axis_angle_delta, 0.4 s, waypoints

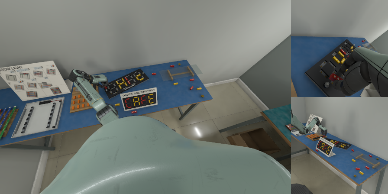R 711 199 99, 0 -1 -100, 48 -88 1, 2, tips 20 41 148, 21 70 150, 8 53 80, -13 50 72. Base. Camera 95 -18 799, 50 -14 -86, -26 -96 0

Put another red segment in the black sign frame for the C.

position: 3.3 -0.9 -1.5; rotation: -0.01 -0.02 -1.00 11.8; gripper: 0.0; thumb: 0.1 0.4 -0.1; index: 0.0 -0.4 -0.1; middle: 0.0 0.0 0.0; ring: 0.0 -0.1 0.0
